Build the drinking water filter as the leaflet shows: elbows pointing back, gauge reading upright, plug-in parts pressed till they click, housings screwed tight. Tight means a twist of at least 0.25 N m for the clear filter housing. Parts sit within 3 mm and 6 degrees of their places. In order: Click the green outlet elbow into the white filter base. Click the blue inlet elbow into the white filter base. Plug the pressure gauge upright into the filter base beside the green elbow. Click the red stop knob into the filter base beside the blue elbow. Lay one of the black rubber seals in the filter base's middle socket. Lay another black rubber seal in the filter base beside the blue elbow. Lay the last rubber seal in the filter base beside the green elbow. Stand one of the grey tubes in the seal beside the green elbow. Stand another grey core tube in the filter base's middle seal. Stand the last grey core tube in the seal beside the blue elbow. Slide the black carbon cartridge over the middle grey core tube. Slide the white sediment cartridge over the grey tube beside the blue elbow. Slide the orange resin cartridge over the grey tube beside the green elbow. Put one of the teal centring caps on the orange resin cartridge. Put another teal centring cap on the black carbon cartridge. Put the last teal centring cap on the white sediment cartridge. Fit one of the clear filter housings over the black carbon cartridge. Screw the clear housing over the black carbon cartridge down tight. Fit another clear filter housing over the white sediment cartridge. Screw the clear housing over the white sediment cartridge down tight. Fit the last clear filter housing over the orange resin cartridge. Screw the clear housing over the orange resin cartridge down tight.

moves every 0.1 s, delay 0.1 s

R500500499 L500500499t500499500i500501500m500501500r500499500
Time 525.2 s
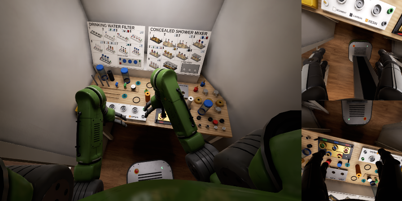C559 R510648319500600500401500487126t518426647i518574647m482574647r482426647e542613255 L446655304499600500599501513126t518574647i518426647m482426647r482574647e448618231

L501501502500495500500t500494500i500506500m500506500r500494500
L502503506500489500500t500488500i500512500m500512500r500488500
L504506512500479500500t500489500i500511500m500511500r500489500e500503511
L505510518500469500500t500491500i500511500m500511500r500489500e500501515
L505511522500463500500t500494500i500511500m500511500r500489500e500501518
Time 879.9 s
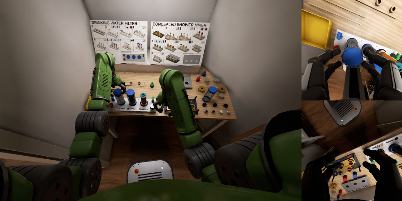C559 R518657326499600500410500543059t519463646i518537646m482537646r482463647e542621258 L443668363500600499589500546054t518535646i518465646m482465646r482535646e445611286

L500499499500450501500
L500499499500450501500
L500499499500450500500
L501499499500450500500
L500499499500450500500
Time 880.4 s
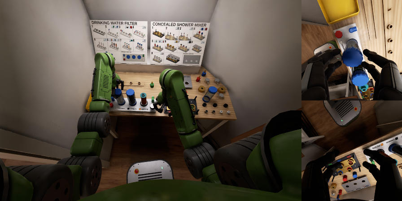C559 R518657326499600500410500543059t519463646i518537646m482537646r482463647e542621258 L442668364500600499517501599054t518535646i518465646m482465646r482535646e445614287

L500499499500450500500
L500500499500450500500
L501500499500450500500
L500500499500450500500
L500499499500456501500
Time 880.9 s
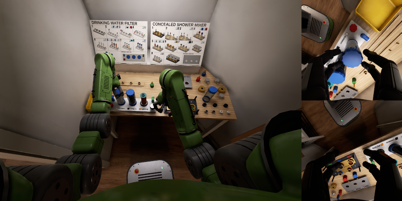C559 R518657326499600500410500543059t519463646i518537646m482537646r482463647e542621258 L442668364501600500432501573054t518535646i518465646m482465646r482535646e445618287

L500499499500465500500
L500499499500478500500
L500499499500490500500
hold
hold
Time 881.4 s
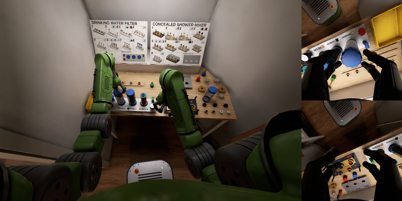C559 R518657326499600500410500543059t519463646i518537646m482537646r482463647e542621258 L442668364501600500410501545054t518535646i518465646m482465646r482535646e446619287

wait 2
Lt500495500i500505500m500505500r500495500
Lt500490500i500511500m500511500r500489500
Lt500489500i500512500m500511500r500489500
Lt500498500i500504499m500504499r500496499
Lt500492497i500514495m500516495r500485495
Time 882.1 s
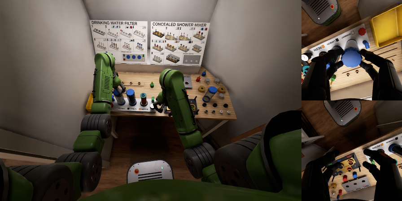C559 R518657326499600500410500543059t519463646i518537646m482537646r482463647e542621258 L442668364501600500411501545040t518528646i518472647m482471647r482529647e445619287

Lt500484494i500525490m500527490r500473490
Lt500481493i500528489m500530488r500470488
Lt500481493i500529489m500531488r500469488
L500498498500506500500t500482494m500530489
L500498498500516500500
L499499498500529500500
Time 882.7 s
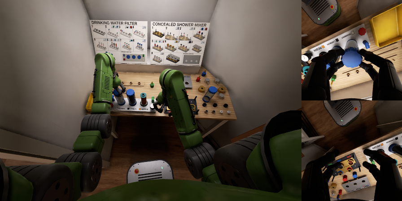C559 R518657326499600500410500543059t519463646i518537646m482537646r482463647e542621258 L442668364501600500414501550036t519526645i518474645m482473646r482527646e446618287

L500499498500542500500
L500499498500550500500
L500498498500552500500
L500498498500552500500
L500498498500553500500
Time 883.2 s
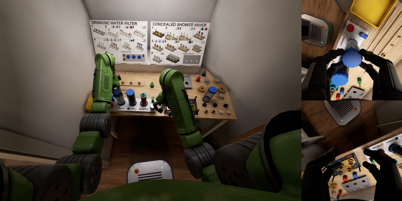C559 R518657326499600500410500543059t519463646i518537646m482537646r482463647e542621258 L442668364500600499477501597036t519526645i518474645m482473646r482528646e446616286

L500498498500553500500
L500498498500552500500
L500498497500552500500
L500498497500553500500
L500498498500553500500
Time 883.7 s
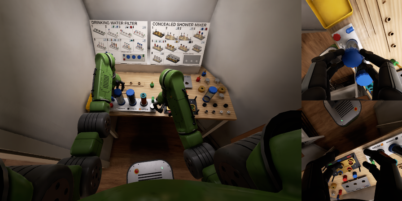C559 R518657326499600500410500543059t519463646i518537646m482537646r482463647e542621257 L443668363500600499566501575036t519526645i518474645m482474646r482528646e446613286

L500498497500552500500
L500498497500546500500
L500498497500537500500
L500498497500524500500
L500498497500511500500
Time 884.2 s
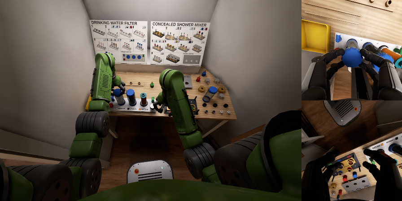C559 R518657326499600500410500543059t519463646i518537646m482537646r482463647e542621257 L443669363499600500600501504036t520526645i518474645m482474646r482528646e446610285

hold
hold
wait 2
L500498497500508500500t498481493i501528489m501528489r501469487e500495502
L500498497500514500500i501528489m501528489r501469487
L500498497500511500500i501528489m501528489r501468487
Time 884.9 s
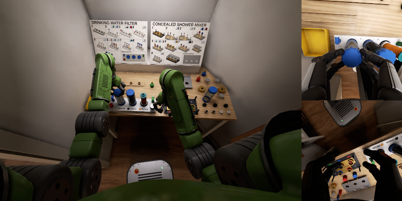C559 R518657326499600500410500543059t519463646i518537646m482537646r482463647e542621257 L443669363500600500600500494036t520526645i518474645m482474646r482528646e446609285

Li501528490m501528490r501468488
Li501528489m501528489r501468487
Li501528489m501528489r501468487
Li502528489m502528489r502469487
Li502528489m502528489r502469487
Li502528489m502528489r502468487
Li502528489m502528489r502468487
Lt499486496i501522493m501521493r501476492
Lt499495499i500508498m500508498r500491498
Lt500501500i500499500m500499500r500501500
L500498498t500501500i500499500m500499500r500501500
Lt499502500i500499500m500498500r500501500
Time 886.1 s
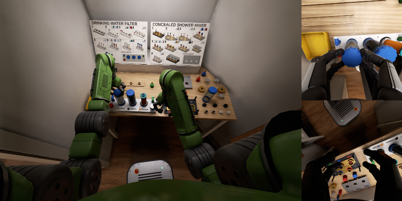C559 R518657326499600500410500543059t519463646i518537646m482537646r482463647e542621257 L443669363500600500599500489040t521528646i518472646m482473646r482530646e446609286

Lt499502500i500499500m500498500r500501500
L500499498t499505500i500494500m500494500r500505500
Lt499508500i500491500m500491500r500507500
Lt499509500i500493500r500505500
Lt499504501m500496501
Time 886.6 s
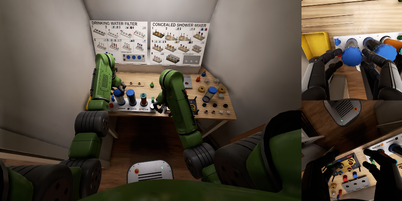C559 R518657326499600500410500543059t519463646i518537646m482537646r482463647e542621258 L443669363500600500599500487054t519535646i518465646m482465646r482535646e445609286

R501499499
R507500502500499500500
R514501506 L500498499t500499500
R525501513500498500500 L500492499
R535500519500496500500 L500484499500499500500
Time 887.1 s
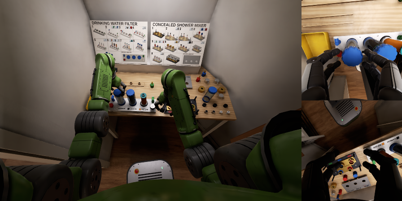C559 R522658328499600500409499542059t519463646i518537646m482537646r482463647e543621260 L443668363500600500599500487058t518537647i518463646m482463647r482536646e446609286

R543500523501495500500 L498476499500494500500
R546500524501495499500 L495472499500486500500
R548500525501495499500 L491476500500475500500
R547500525500495499500 L488483500499467500500
R547500526500495499500 L487491500499464500500
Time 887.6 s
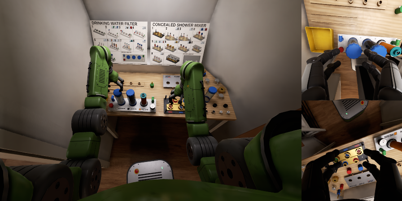C559 R545658341499600499406499534059t519463646i518537646m482537646r482463647e546619270 L440657364500600500599500514058t519537647i518463646m482463647r482536646e444605287

R549499526501495499500 L487495501500463500500
R549500526501495499500 L487498501500462500500
R549501525501495499500 L488500500500463500500
R548501525501495499500 L488501500500463500500
R548500524501495499500 L487502500500463500500
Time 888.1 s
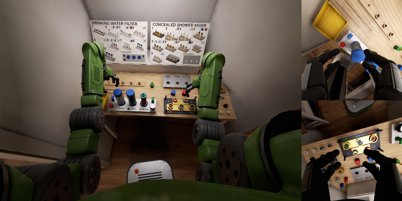C559 R571659355499600499403499525059t519463646i518537646m482537646r482463647e555615285 L433655364500600500568500574058t519537647i518463646m482463647r482536646e441607289

R547500524501495499500 L486502501500463500500
R546500525502495499500 L486502501500463500500
R546503526502495499500 L486502501500463500500
R545507525501495499500 L486502500500463500500
R539514521501496499500e523481525 L486501500500463500500
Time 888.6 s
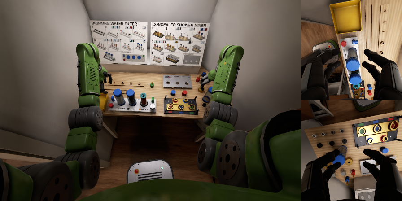C559 R595661369499600499401499516059t519463646i518537646m482537646r482463647e568608301 L426657366501600500506500600058t519537647i518463646m482463647r482536646e438609290

R530520516502497499500e517484518 L487501500500464500500
R516520509e509496510 L490501500500471500500e497502504
R506516503 L493501499500480500500
R500508500 L495499499500490500500
hold
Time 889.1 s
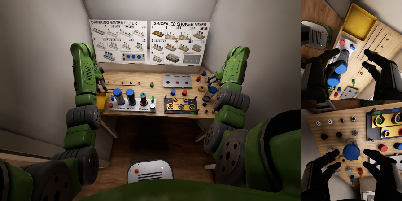C559 R606669375499600499401499512059t519463646i518537646m482537646r482463647e573604305 L420656366501600500456500590058t519537647i518463646m482463647r482536646e435609291

hold
L500499499500500500500
L500499499
hold
hold
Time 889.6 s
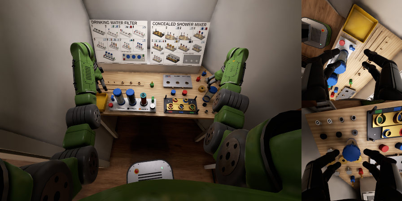C559 R606669376500600500401500512059t519463646i518537646m482537646r482463647e573604305 L420657366501600500455501589058t519537647i518463646m482463647r482536646e435609291

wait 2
R498498497 L498499498
R497498497
hold
R499498499
hold
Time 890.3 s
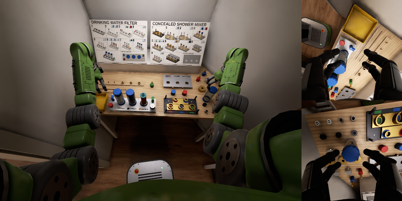C559 R606669375500600500401500512059t519463646i518537646m482537646r482463647e572605305 L420657366501600500455501589058t519537647i518463646m482463647r482536646e435609291

hold
R500503498
R501509497500499500500
R501512497
R500513498
R499510498
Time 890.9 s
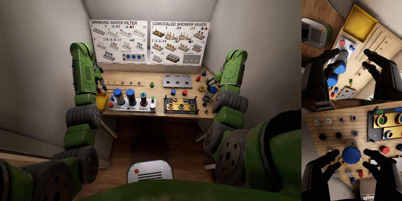C559 R606673375500600500401500511059t519463646i518537646m482537646r482463647e573606305 L420657366501600500455501589058t519537647i518463646m482463647r482536646e435609291

hold
hold
hold
hold
hold
Rt500506500i500494500m500494500r500506500
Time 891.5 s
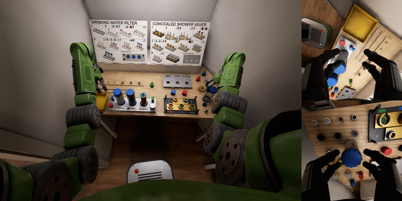C559 R606675375500600500401500511059t519463646i518537646m482537646r482463647e573607305 L420657366501600500455501589058t519537647i518463646m482463647r482536646e435609291

Rt500512500i500488500m500488500r500512500
Rt500512500i500488500m500488500r500512500
Rt500501500i500498500m500498500r500502500
Rt500507498i500490497m500489497r500511497
Rt500516495i500477492m500476492r500524492
Rt500523492i500468488m500467487r500533487
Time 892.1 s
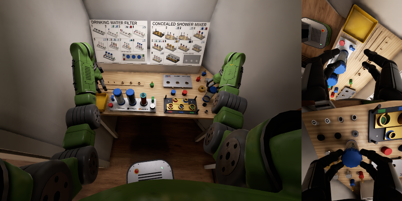C559 R606675375500600500401500511038t519473646i518527646m482527646r482472646e573607305 L420657366501600500455501589058t519537647i518463646m482463647r482536646e435609291

Ri500470488
Rm500470488
hold
R499493499
R499485499
R500473498
R499461498
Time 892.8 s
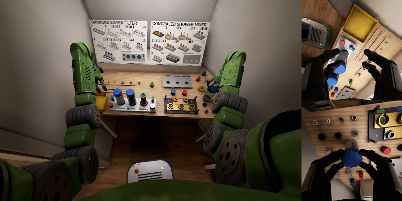C559 R606671375500600500401500511037t519474646i518526646m482526646r482473646e573605304 L420657366501600500455501589058t519537647i518463646m482463647r482536646e435609291

R492455498499493500500
R479457496499482500500
R467464495499472500500
R458471495500465500500
R453479495500460500500
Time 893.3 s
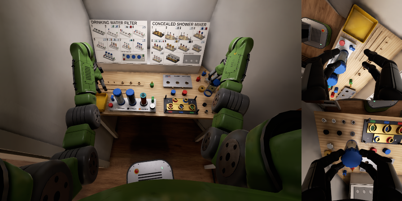C559 R597651374500600500402500482036t520474646i518526646m482526646r482473646e566599301 L420656366501600499455501589058t519537647i518463646m482463647r482536646e435609291

R451484495499459500500
R452487494499459500500
R452489494499459500500e479489492 Le500500502
R452490493499459501500e480488492 Le500501502
R452490493499460501500
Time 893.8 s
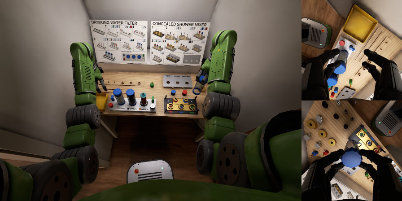C559 R572645372501600500440501420036t520474646i518526646m482526646r482473646e555595295 L420657366501600500455501589058t519537647i518463646m482463647r482536646e435610292

R453490492499460500500 L500500498
R453488493500460500500e482496496
R453487494500460501500e483499499
R454488495500460501500e483499501
R455488495499460500500e484497502
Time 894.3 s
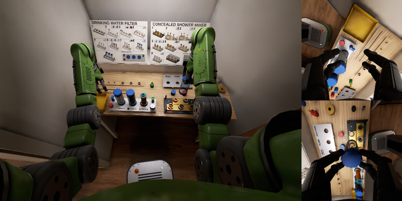C559 R547639369501600500509500400036t520474646i518526646m482526646r482473646e545593292 L420657366501600500455501589058t519537647i518463646m482463647r482536646e436611292

R456488495499460500500e483496502
R456487494500460501500e484495503
R455487493500460501500e483495503
R454487493500460501500e482493504
R453488494500460500500e481491505 Le500499502
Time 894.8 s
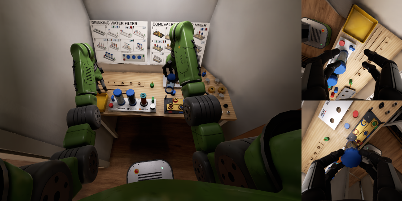C559 R523633366501600500574500433036t520474646i518526646m482526646r482473646e536591292 L420658366501600500455501589058t519537647i518463646m482463647r482536646e436611292

R453489494500460500500e480491506
R453489494500460501500t498520492i501471489m501470488r501531487
R454490494500460501500e480493507
R455493493500460501500i501471489m501470488r501531488
R460501493500464501500t499520493i501471489m501470488r501531488
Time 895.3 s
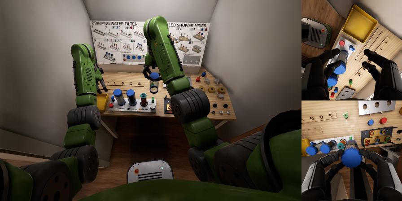C559 R497628363501600500600499501036t519474646i518526646m482526646r482473646e525587294 L420658366501600500455501589058t519537647i518463646m482463647r482536646e436611292

R466511495500469501500i501471489m501470488r501531488
R477519497500479501500i501471489m501470488r501531488
R490519499501490501500i501471489m501470488r501531488
R499514499i501471489m501470488r501531488
Ri501471489m501470488r501531488
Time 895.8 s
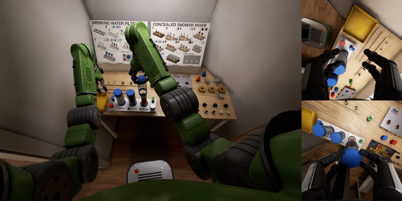C559 R484635362500600500592500540036t519474646i518526646m482526646r482473646e521590295 L420658366501600500455501589058t519537647i518463646m482463647r482536646e436611292

Ri501471489m501470488r501531488
Ri501471489m501470488r501531488
Ri501471489m501470488r501531488
Ri501471489m501470488r501531488
Ri501471489m501470488r501531488
Ri502471489m502470488r502531488
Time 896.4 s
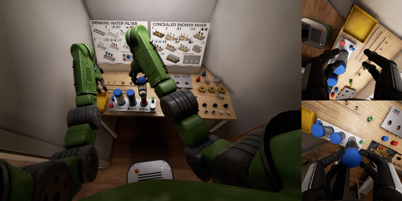C559 R484636362500600501592500539036t519474646i518526646m482526646r482473646e521590295 L420658366501600500455501589058t519537647i518463646m482463647r482536646e436611292

Ri502471489m502470488r502531488
Ri502471489m502470488r502531488
R502500498i502471489m502470488r502531488
R503500499i502471489m502470488r502531488
Ri502471489m502470488r502531488
R502499499i502471489m502470488r502531488
Ri502471489m502470488r502531488
Ri502471489m502470488r502531488
R501500498i502471489m502470488r502531488
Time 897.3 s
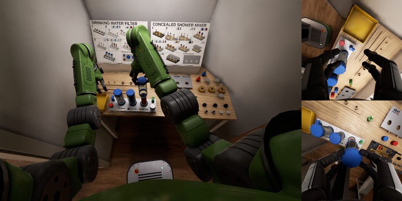C559 R485636362500600501592500539036t519474646i518526646m482526646r482473646e521590294 L420658366501600500455501589058t519537647i518463646m482463647r482536646e436611292

R501505498i502471489m502470488r502531488
R501512498i502471489m502470488r502531488
R502521499i502471489m502470488r502531488
R502527499i502471489m502470488r502531488
R502532498i502471489m502470488r502531488
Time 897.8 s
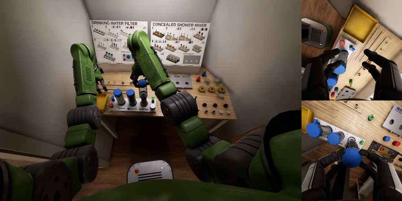C559 R485645362500600500592500539036t519474646i518526646m482526646r482473646e521595294 L420658366501600500455501589058t519537647i518463646m482463647r482536646e436611292

R501534498i502471489m502470488r502531488
R501534499i502471489m502470488r502531488
R501532499i502471489m502470488r502531488
R501524498i502471489m502470488r502531488
R501515498i502471489m502470488r502531488
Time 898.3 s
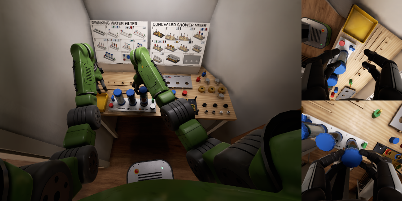C559 R485662362500600500592500539036t519474646i518526646m482526646r482473646e522604293 L420658366501600500455501589058t519537647i518463646m482463647r482536646e436611292

R501507498i502471489m502470488r502531488
Ri502471489m502470488r502531488
Ri502471489m502470488r502531488
Ri502471489m502470488r502531488
Ri502471489m502470488r502531488
Ri502471489m502470488r502531488
Ri502471489m502470488r502531488
Ri502471489m502470488r502531488
Ri502471489m502470488r502531488
R501500499i502471489m502470488r502531488
Ri502471489m502470488r502531488
